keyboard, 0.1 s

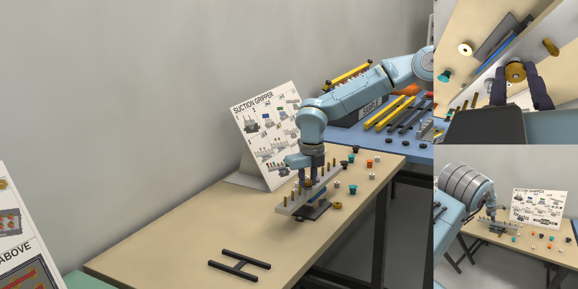R 243 613 1347, 0 100 0, -93 0 -36, 25. Base. Camera 715, -2 34 94, 100 5 0

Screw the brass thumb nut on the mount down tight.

> d1 s3 e11 x25
